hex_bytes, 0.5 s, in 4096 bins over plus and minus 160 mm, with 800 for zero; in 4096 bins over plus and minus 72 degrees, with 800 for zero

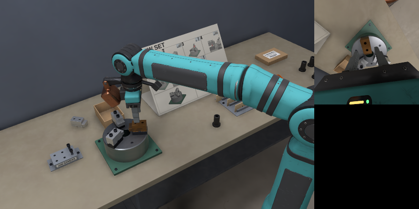R -122 687 820, 0 100 0, -1 0 -100, 46. Camera 858, -5 62 78, 100 7 0

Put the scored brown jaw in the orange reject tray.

80F801A2D80080080095A
